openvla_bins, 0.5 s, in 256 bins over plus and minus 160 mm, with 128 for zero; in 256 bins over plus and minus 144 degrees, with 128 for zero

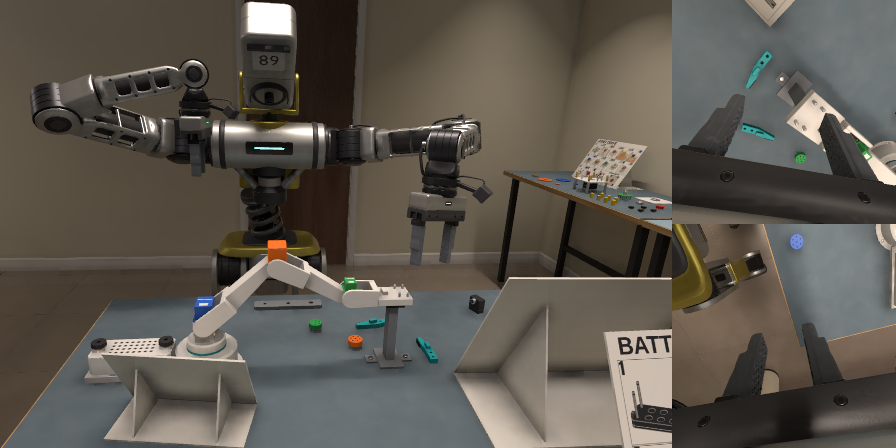R -316 -126 1034, -4 96 28, 8 28 -96, 35. L 181 64 855, -10 99 14, -80 0 -60, 72. Base. Camera 513, 4 -96 -28

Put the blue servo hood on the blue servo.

128 128 128 128 128 128 81 220 168 160 128 126 124 167 128 128 128
